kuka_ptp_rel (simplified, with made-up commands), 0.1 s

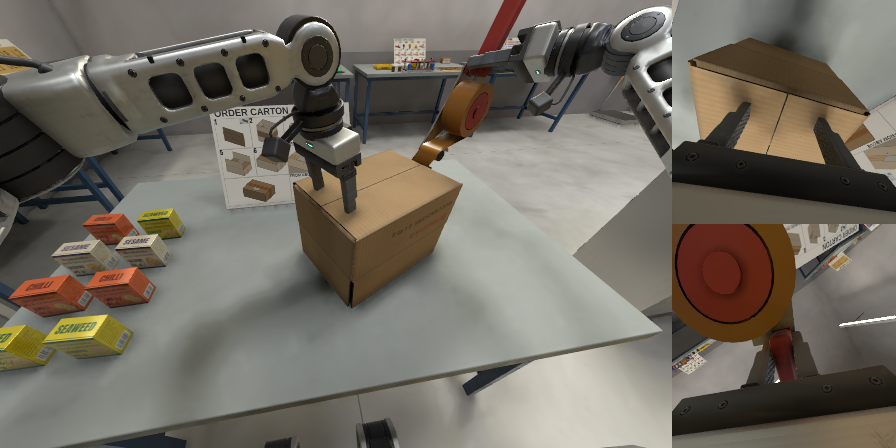R joints 71 58 -35 70 105 -53 -12, 636 -376 388, 83 52 -21, -43 82 38, 22. L joints 100 8 -84 81 97 -89 15, 459 -53 222, 9 -14 -99, 85 52 0, 81. Torso joints 332. Base. Head -8 42. Camera 122 -11 452, 74 -10 -67, -14 -99 0

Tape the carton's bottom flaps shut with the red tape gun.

R: PTP_REL {A1 0.85, A2 -0.22, A3 -0.71, A4 2.47, A5 -2.84, A6 0.61, A7 -1.30}
R: GRIP(12.0)
L: PTP_REL {A1 -0.02, A2 -1.80, A3 -0.09, A4 -2.92, A5 -0.37, A6 0.09, A7 -0.59}
L: GRIP(80.3)
